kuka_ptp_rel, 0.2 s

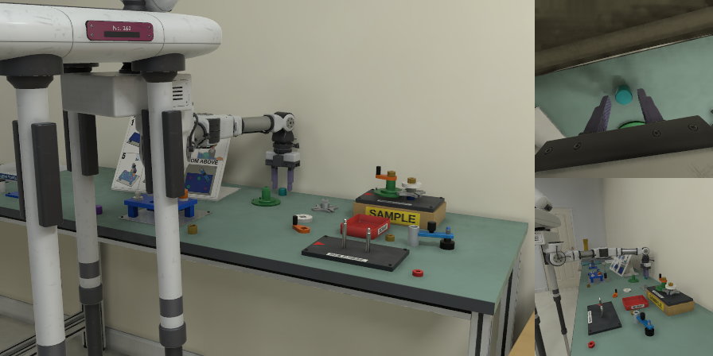R joints -39 90 92 44 89 88 162, 903 205 31, 0 0 -100, 24 -97 0, 46. Torso joints 639. Base. Camera -621 -1086 500, 73 65 -21, 67 -75 1

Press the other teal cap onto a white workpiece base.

PTP_REL {A1 0.05, A2 -0.56, A3 0.24, A4 -0.06, A5 0.21, A6 -0.57, A7 -0.01}
